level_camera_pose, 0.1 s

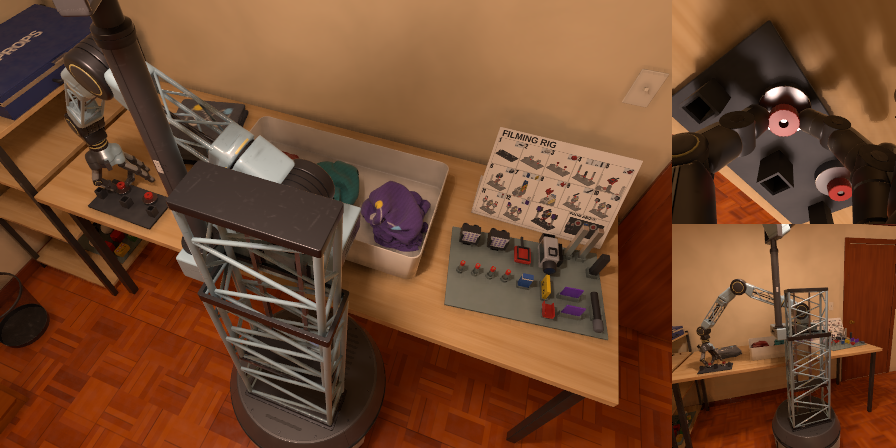R -757 1132 1049, -1 100 -1, 86 1 51, 23, tips 0 -24 176, 30 99 175, 0 22 178, -30 101 174. Base. Camera 1181, 0 79 61, 100 0 0
R311783512499600499586501551023t500500500i500500500m500500500r500500500 B500500500

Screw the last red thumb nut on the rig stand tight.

R310783512500600500597500525008t500506497m500490496
